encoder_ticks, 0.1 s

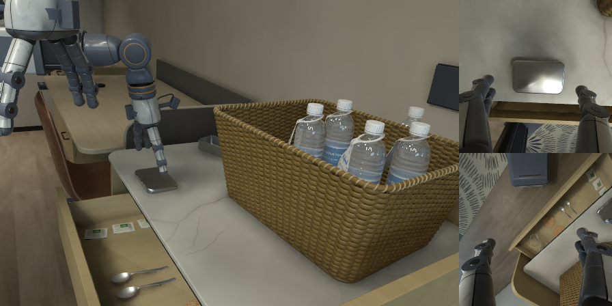R joints -24 114 150 0 -114 -66, 535 51 1164, 0 0 -100, 0 100 0, 126, tips 0 -75 146, 12 74 147, -12 74 147. L joints 23 94 50 -5 -86 111, 512 397 968, 10 13 -99, 70 -72 -3, 126, tips 0 75 145, 12 -74 146, -12 -74 147. Torso joints 670. Camera 865 -337 1300, -21 91 -36, 96 25 9
1775,3345,150,2050,756,1297,126,0,-75,146,12,74,147,-12,74,147,2315,3119,50,1992,1074,3306,126,0,75,145,12,-74,146,-12,-74,147,670

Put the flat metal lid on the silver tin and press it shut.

1775,3345,150,2050,756,1297,126,0,-75,146,12,74,147,-12,74,147,2309,3089,45,1992,1101,3325,126,0,75,146,12,-74,146,-12,-74,146,670
